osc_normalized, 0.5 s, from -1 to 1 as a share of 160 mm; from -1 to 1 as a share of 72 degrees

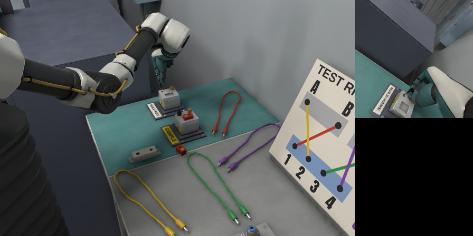R 624 -219 115, -1 1 -100, 69 72 0, 2, tips 15 35 125, 16 59 126, 7 45 62, -10 43 56, -22 42 51. Base. Camera -284 -684 717, 72 33 -61, 39 -92 -3

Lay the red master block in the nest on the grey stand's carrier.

[-0.001, -0.004, -0.017, -0.004, 0.002, 0.002, 1.00, 0.000, 0.000, 0.000, 0.000, 0.000, 0.000, 0.000, 0.000, 0.000, 0.000, 0.000, 0.000, 0.000, 0.000, 0.000, 0.000, 0.000, 0.000]
